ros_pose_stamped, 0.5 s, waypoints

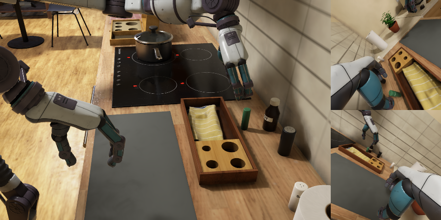R 573 -170 1053, 9 3 -100, 96 26 10, 68, tips 21 13 154, 30 102 154, 6 102 154. L 860 206 1060, 24 9 -97, -34 94 0, 68, tips 21 -14 153, 30 -102 154, 6 -103 155. Base. Camera 840 -619 1483, -19 82 -53, 97 23 0
right_pose: {position: {x: 0.5729, y: -0.1699, z: 1.0528}, orientation: {x: 0.608, y: 0.792, z: 0.040, w: 0.027}}
right_gripper: {position: 0.0684}
right_thumb: {thumb_x: 0.0208, thumb_y: 0.0132, thumb_z: 0.1535}
right_index: {index_x: 0.0298, index_y: 0.1020, index_z: 0.1545}
right_middle: {middle_x: 0.0057, middle_y: 0.1021, middle_z: 0.1543}
left_pose: {position: {x: 0.8596, y: 0.2057, z: 1.0602}, orientation: {x: -0.171, y: 0.976, z: 0.024, w: 0.129}}
left_gripper: {position: 0.0680}
left_thumb: {thumb_x: 0.0212, thumb_y: -0.0137, thumb_z: 0.1530}
left_index: {index_x: 0.0296, index_y: -0.1017, index_z: 0.1544}
left_middle: {middle_x: 0.0056, middle_y: -0.1026, middle_z: 0.1546}
base: {forward: 0.0000, left: 0.0000, turn_left: 0.000}

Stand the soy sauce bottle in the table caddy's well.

right_pose: {position: {x: 0.5731, y: -0.1700, z: 1.0526}, orientation: {x: 0.608, y: 0.793, z: 0.040, w: 0.027}}
right_thumb: {thumb_x: 0.0211, thumb_y: 0.0135, thumb_z: 0.1531}
right_index: {index_x: 0.0298, index_y: 0.1022, index_z: 0.1545}
right_middle: {middle_x: 0.0057, middle_y: 0.1022, middle_z: 0.1543}
left_pose: {position: {x: 0.9576, y: 0.2256, z: 1.0011}, orientation: {x: -0.171, y: 0.976, z: 0.025, w: 0.130}}
left_gripper: {position: 0.0685}
left_thumb: {thumb_x: 0.0213, thumb_y: -0.0133, thumb_z: 0.1530}
left_index: {index_x: 0.0296, index_y: -0.1018, index_z: 0.1544}
left_middle: {middle_x: 0.0056, middle_y: -0.1027, middle_z: 0.1546}
base: {forward: 0.0002, left: 0.0000, turn_left: 0.000}
